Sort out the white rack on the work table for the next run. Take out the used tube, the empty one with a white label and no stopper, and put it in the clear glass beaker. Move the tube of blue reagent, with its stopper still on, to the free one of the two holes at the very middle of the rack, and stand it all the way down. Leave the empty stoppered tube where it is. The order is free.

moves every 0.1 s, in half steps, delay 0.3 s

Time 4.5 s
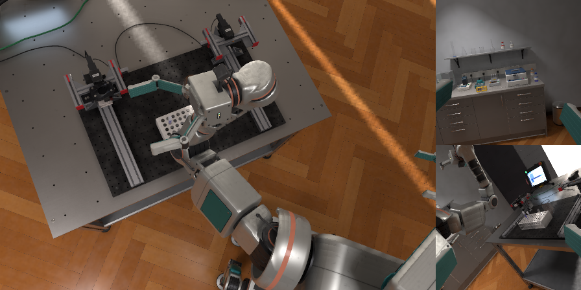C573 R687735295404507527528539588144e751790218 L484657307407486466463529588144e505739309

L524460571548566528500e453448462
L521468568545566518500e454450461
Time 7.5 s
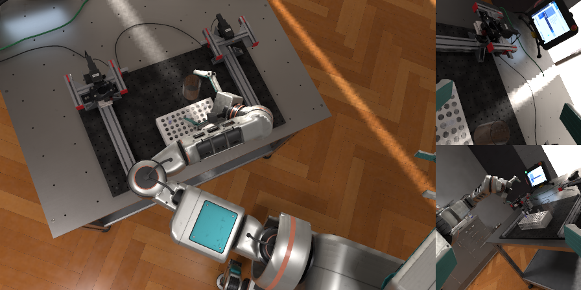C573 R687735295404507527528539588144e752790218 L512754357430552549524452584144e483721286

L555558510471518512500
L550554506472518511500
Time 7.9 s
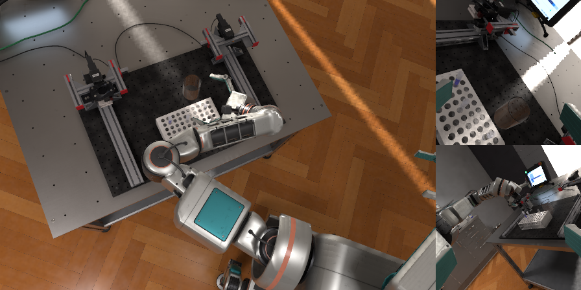C573 R687735295404507527528539588144e752790218 L523765361431555547537471588144e491721297

L538542501481514510500e534502534
L533534502485512508500e526498528
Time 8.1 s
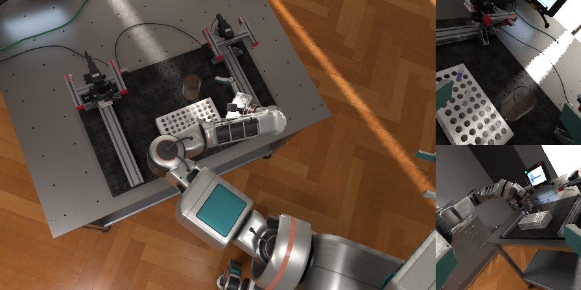C573 R687735295404507527528539588144e752790218 L527769361431556546542479588144e494722300

L528530501486512507500
L524526500486508507500
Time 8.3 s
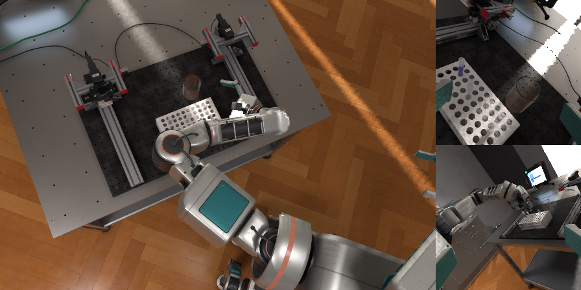C573 R687735295404507527528539588144e751790217 L530773361431557545546486588144e497722304

L521524497488508505500
L517520499490506505500
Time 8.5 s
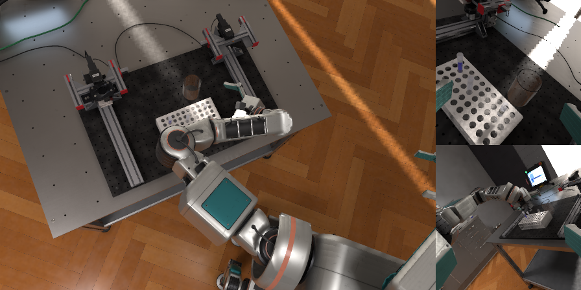C573 R687735295404507527528539588144e752790218 L533776361431557545549491587144e499722306

L513516498493506505500
L508510499495504503500
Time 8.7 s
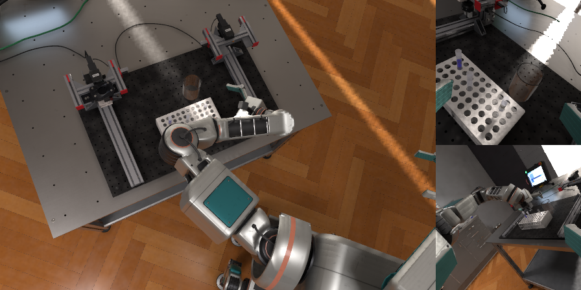C573 R687735295404507527528539588144e752790218 L535778361431557544551496586144e501722308

L506506500
hold
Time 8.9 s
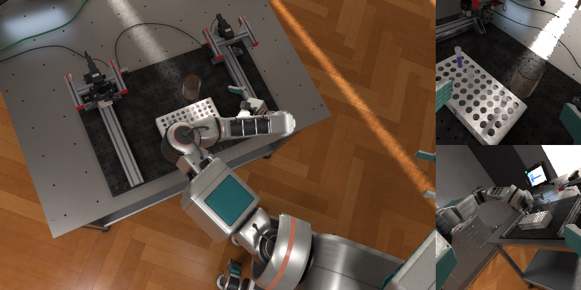C573 R687735295404507527528539588144e752790218 L536780361431557544553498585144e503723309

hold
hold
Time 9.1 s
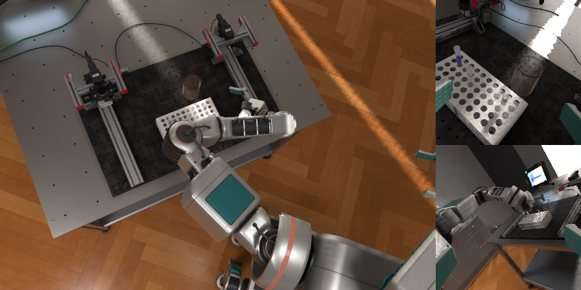C573 R687735295404507527528539588144e752790218 L537780361431558544554500584144e503723309

L493510499500514500460
L485522495500530500460
L480530493500540500460
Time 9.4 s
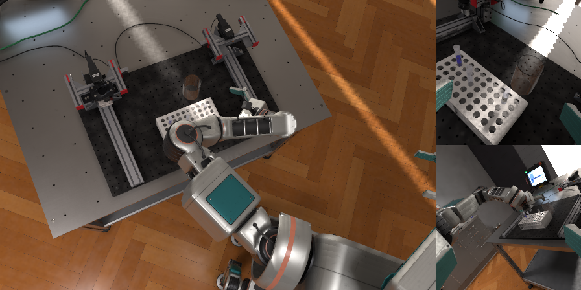C573 R687735295404507527528539588144e752790218 L537780361431558544554500584144e503723310

L480530493500542500460
L488520495501530498460
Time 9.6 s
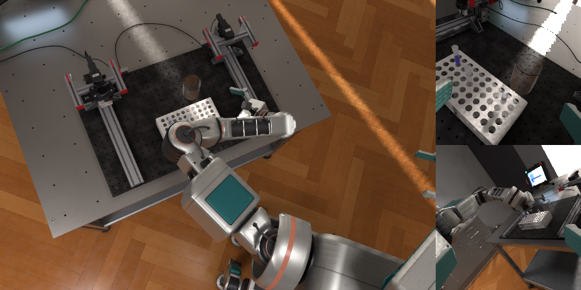C573 R687735295404507527527539588144e751790218 L536782361434558548559500580143e500725307

L494510498501516498460
L500502500501506498460
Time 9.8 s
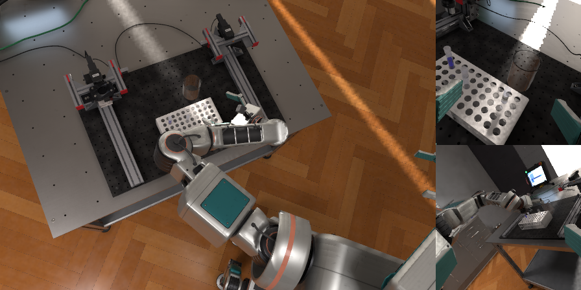C573 R687735295404507527528539588144e752790218 L534785360441558556569500572104e494728300

L500500500500502500461
hold
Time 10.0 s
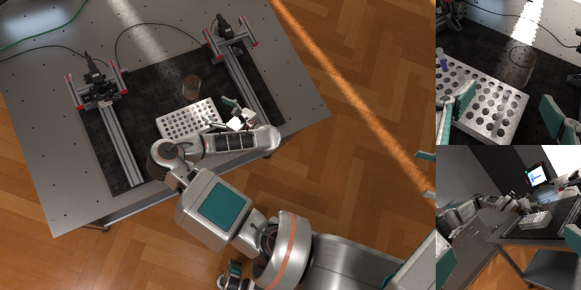C573 R687735295404507527528539588144e752790218 L534786360445558560574500568067e491729297

hold
hold
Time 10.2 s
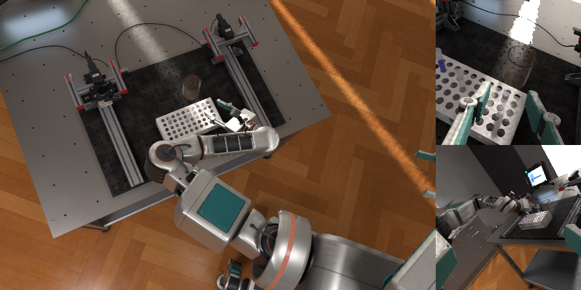C573 R687735295404507527527539588144e752790218 L534786360445558561574500567039e491729296

hold
hold
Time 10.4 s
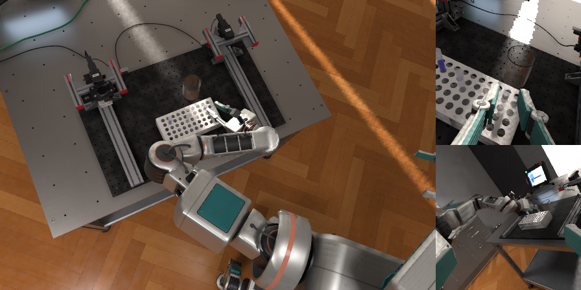C573 R687735295404507527527539588144e751790218 L534786360445558561574500567028e491729296

Le498514496
Le497526492
Le498534490
Le496532489
Le501534490
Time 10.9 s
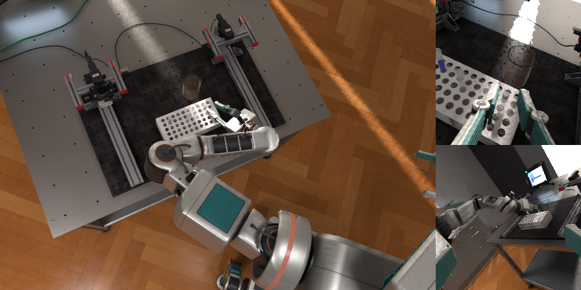C573 R687735295404507527528539588144e752790218 L534786360445558561574500567028e491730296

Le501534490
Le499534489
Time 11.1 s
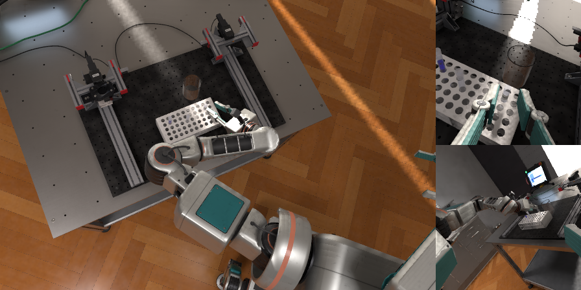C573 R687735295404507527528539588144e752790218 L534786360445558561574500567028e490733295

Le502538489
Le502536489
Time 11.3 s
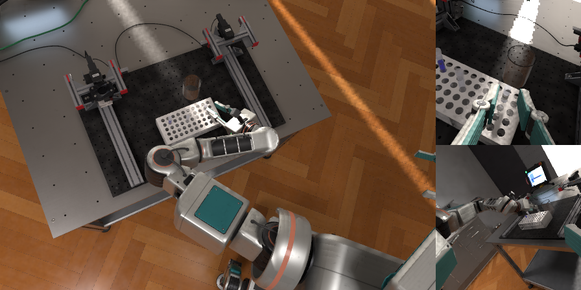C573 R687735295404507527528539588144e752790218 L534786360445558561574500567028e490736294

Le500536487
Le505540488
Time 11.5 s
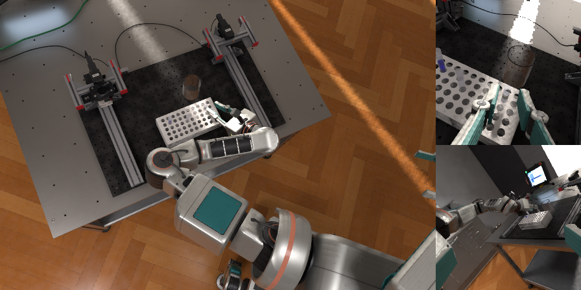C573 R687735295404507527528539588144e752790218 L534786360445558561574500567028e490739293

Le506544487
Le507548485
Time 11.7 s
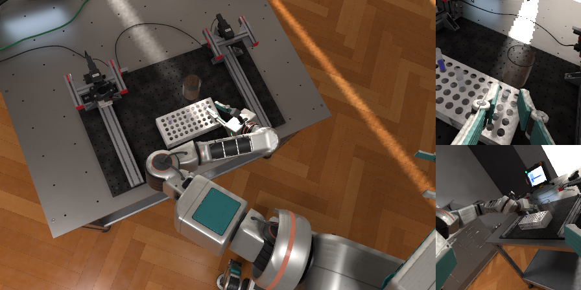C573 R687735295404507527528539588144e752790218 L534786360445558561574500567028e490742292

Le510552482
Le513554482
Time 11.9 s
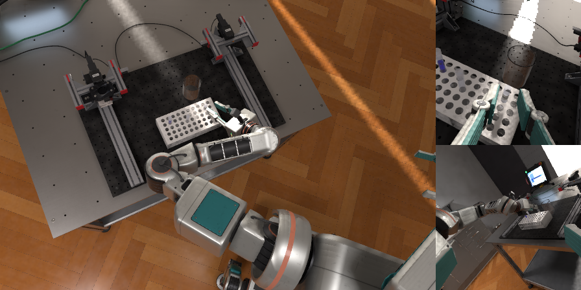C573 R687735295404507527528539588144e752790218 L534786360446558561574500567028e490746290

Le514556480
Le517558480
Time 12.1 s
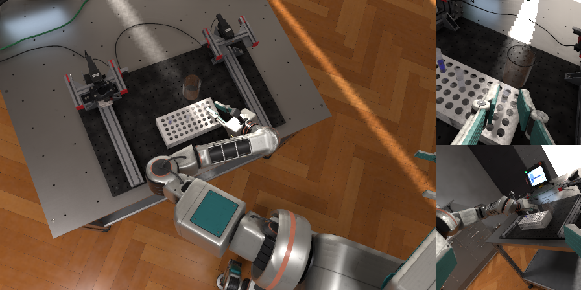C573 R687735295404507527528539588144e752790218 L534786360446558561574500567028e491750289

Le521562479
Le525566477
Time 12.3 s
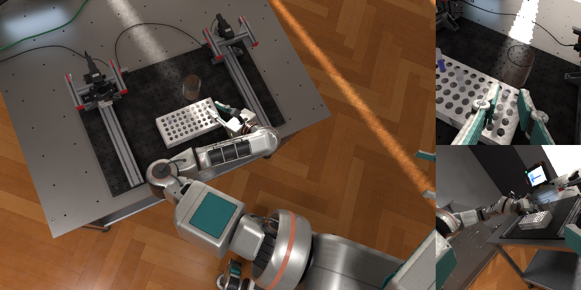C573 R687735295404507527528539588144e752790218 L534786360446558561574500567028e492755287

L500502500e529570475
Le536574473
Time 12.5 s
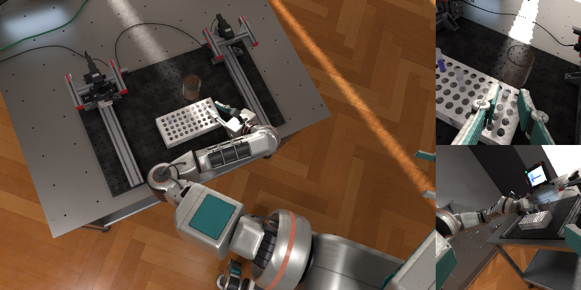C573 R687735295404507527528539588144e752790218 L534786360446558561574500567028e493760285

Le543580471
Le553584469
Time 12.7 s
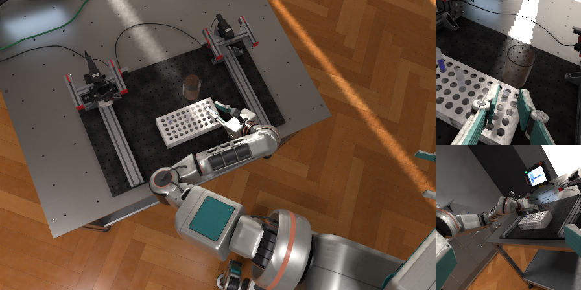C573 R687735295404507527528539588144e752790218 L534786360446558561574500567028e496766283

L500500500e563588467
Le574588463
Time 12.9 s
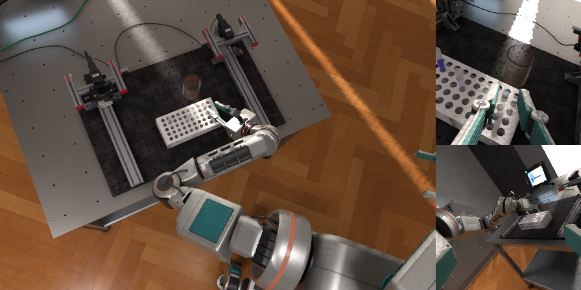C573 R687735295404507527528539588144e752790218 L534786360446558561574500567028e499773280

Le585590462
Le598588460
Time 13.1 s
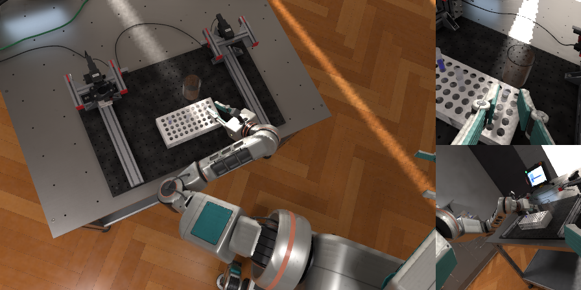C573 R687735295404507527528539588144e752790218 L534786360446558561574500567028e504780278

Le602582464
Le577556474
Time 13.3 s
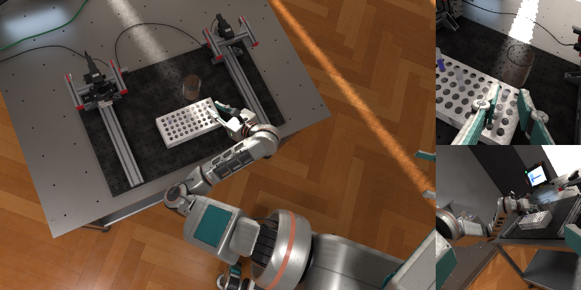C573 R687735295404507527528539588144e752790218 L534786360446558561574500567028e511788275

hold
hold
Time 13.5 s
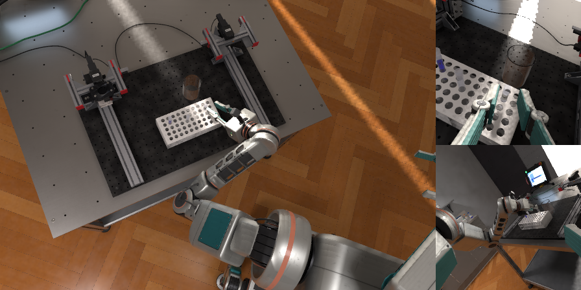C573 R687735295404507527528539588144e752790218 L534786360446558561574500567028e520795271

hold
hold
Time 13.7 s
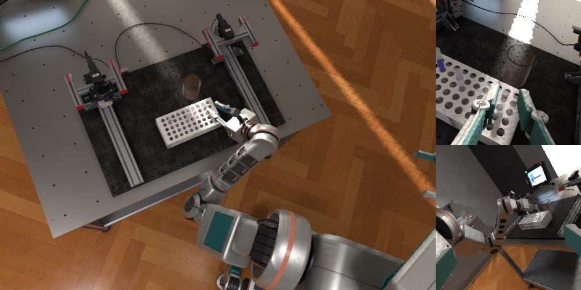C573 R687735295404507527528539588144e752790218 L534786360446558560574500567028e525799270

L491518511
L479534521
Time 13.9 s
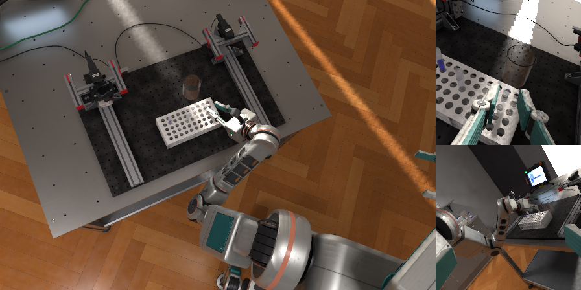C573 R687735295404507527528539588144e752790218 L534786360445558561574500567028e525799270

L474544528
L475542526
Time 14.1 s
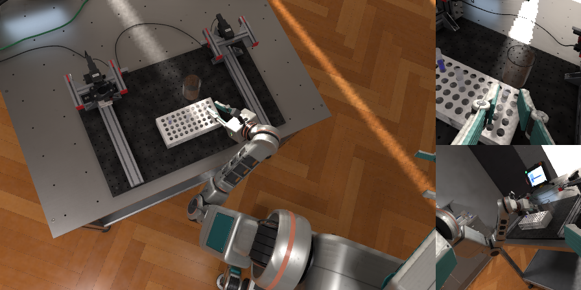C573 R687735295404507527528539588144e752790218 L533787361445558561574500567028e525799270

L480536523
L484530518
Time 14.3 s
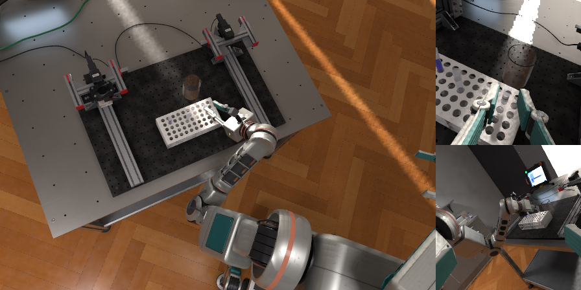C573 R687735295404507527528539588144e752790218 L530791363445558560574500567028e523799268

L490520512
L493510508
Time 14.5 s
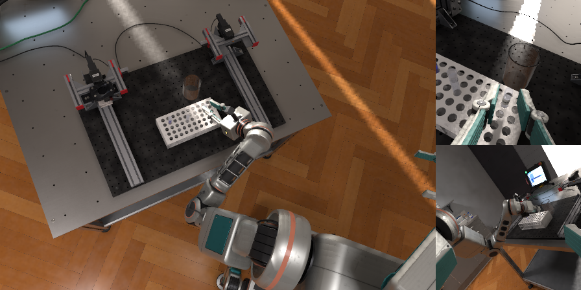C573 R687735295404507527528539588144e752790218 L529794365445558560574500567028e523799266

L497504503
hold
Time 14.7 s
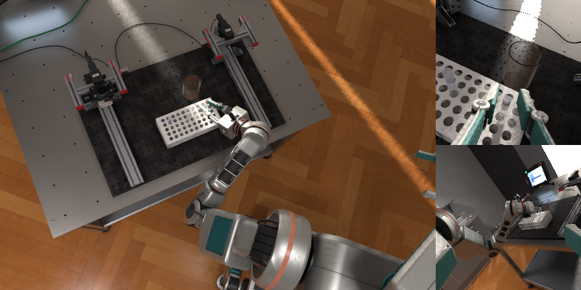C573 R687735295404507527528539588144e752790218 L528796366445558560574500567028e523800265

hold
L500500500500500500481
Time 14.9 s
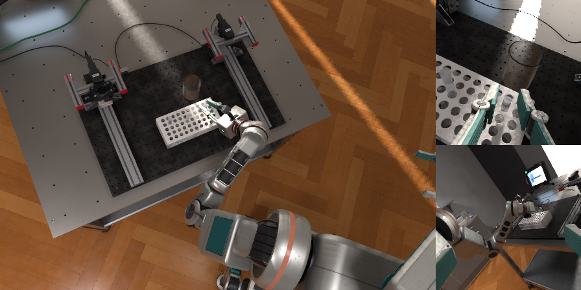C573 R687735295404507527528539588144e752790218 L527796367445558561574500567028e523800265

hold
hold
hold
